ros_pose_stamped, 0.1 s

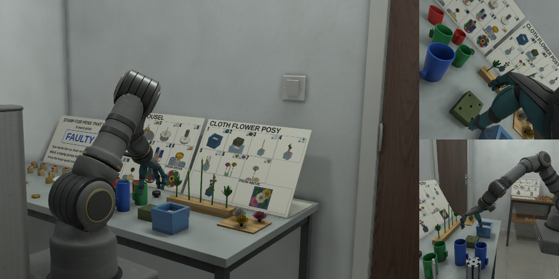R 516 257 94, -1 0 -100, 100 6 -1, 76, tips 13 -5 104, 18 84 105, 3 84 105. Base. Camera -529 -756 491, 79 59 -16, 61 -80 2
pose: {position: {x: 0.5159, y: 0.2573, z: 0.0944}, orientation: {x: -0.686, y: -0.728, z: 0.002, w: 0.003}}
gripper: {position: 0.0759}
thumb: {thumb_x: 0.0125, thumb_y: -0.0049, thumb_z: 0.1042}
index: {index_x: 0.0178, index_y: 0.0837, index_z: 0.1053}
middle: {middle_x: 0.0034, middle_y: 0.0836, middle_z: 0.1052}
base: {forward: 0.0000, left: 0.0000, turn_left: 0.000}

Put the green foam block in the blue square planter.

pose: {position: {x: 0.5159, y: 0.2581, z: 0.0668}, orientation: {x: -0.685, y: -0.728, z: 0.001, w: 0.001}}
thumb: {thumb_x: 0.0127, thumb_y: -0.0049, thumb_z: 0.1042}
index: {index_x: 0.0178, index_y: 0.0836, index_z: 0.1046}
middle: {middle_x: 0.0034, middle_y: 0.0831, middle_z: 0.1052}
base: {forward: 0.0000, left: -0.0001, turn_left: 0.000}
